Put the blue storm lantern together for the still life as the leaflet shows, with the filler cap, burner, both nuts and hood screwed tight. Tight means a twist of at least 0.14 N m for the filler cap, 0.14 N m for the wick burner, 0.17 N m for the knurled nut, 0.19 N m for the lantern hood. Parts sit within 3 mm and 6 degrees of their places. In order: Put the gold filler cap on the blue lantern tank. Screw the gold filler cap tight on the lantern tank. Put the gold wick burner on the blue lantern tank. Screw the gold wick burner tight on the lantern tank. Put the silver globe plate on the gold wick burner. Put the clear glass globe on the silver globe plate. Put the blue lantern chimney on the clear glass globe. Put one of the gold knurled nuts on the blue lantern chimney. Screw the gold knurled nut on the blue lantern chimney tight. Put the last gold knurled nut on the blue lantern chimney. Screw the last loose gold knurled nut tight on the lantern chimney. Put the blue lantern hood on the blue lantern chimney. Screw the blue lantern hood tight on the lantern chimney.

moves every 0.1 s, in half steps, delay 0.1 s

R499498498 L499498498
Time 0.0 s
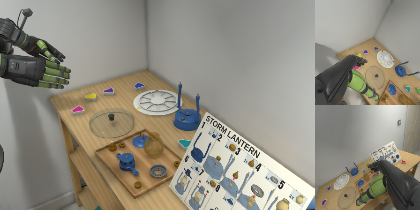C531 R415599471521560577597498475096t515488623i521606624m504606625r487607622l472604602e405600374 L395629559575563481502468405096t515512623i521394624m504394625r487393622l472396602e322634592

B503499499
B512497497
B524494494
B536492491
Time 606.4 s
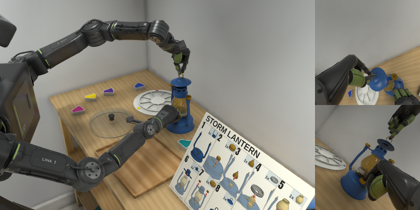C531 R509696548543572555544430557000t521544581i517551626m506544574r490540566l478538560e437676445 L517645560501600505427504432000t516461624i517447626m506455563r490457556l478458551e431609576

Ri502487495
Ri502487495
Ri502486495
hold
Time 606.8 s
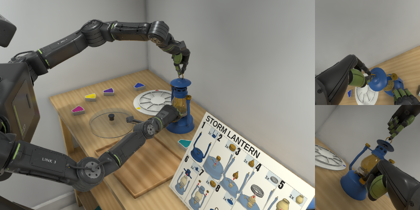C531 R509696548542572555544430557000t521544581i517550625m506544574r490540566l478538560e437676445 L517645560501600505427504432000t516461624i517447626m506455563r490457556l478458551e431609576

hold
Ri502487495
hold
Ri499488495
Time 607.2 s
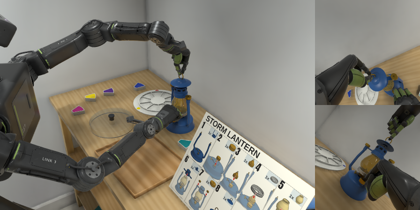C531 R509696548543572555544430557000t521544581i520549625m506544574r490540566l478538560e437675445 L517645560501600505427504432000t516461624i517447626m506455563r490457556l478458551e431609576

L498500503
Ri497488495 L499500504t501491497
hold
hold
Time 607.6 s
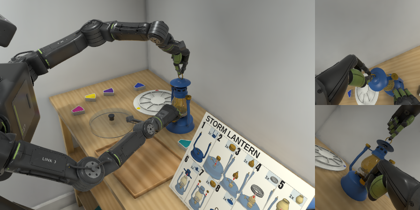C531 R509695549542572555544430557000t521544581i517548625m506544574r490540566l478538560e437676445 L516645560501600505427504432000t516461624i517447626m506455563r490457556l478458551e430609577

hold
R501532496
hold
L500500500
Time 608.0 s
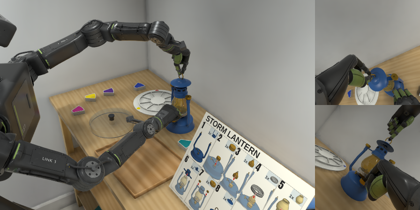C531 R509695549542572556544430557000t521544581i517548625m506544574r490540566l478538560e437675445 L517645560501600505427504432000t516461624i517447626m506455563r490457556l478458551e431609576

L501502498
L501502498
hold
L500500500
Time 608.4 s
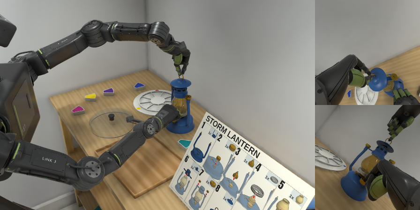C531 R509695549542572555544430557000t521544581i517548625m506544574r490540566l478538560e437675445 L517646560501600505427504432000t516461624i517447626m506455563r490457556l478458551e431610576

hold
hold
hold
hold
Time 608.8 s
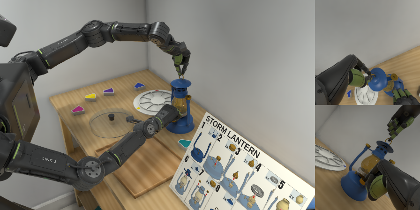C531 R509695549542572555544430557000t521544581i517548625m506544574r490540566l478538560e437675445 L517646560501600505427504432000t516461624i517447626m506455563r490457556l478458551e431610576

L498500499
hold
Ri502488494 L497502500
L499502502
L500502500
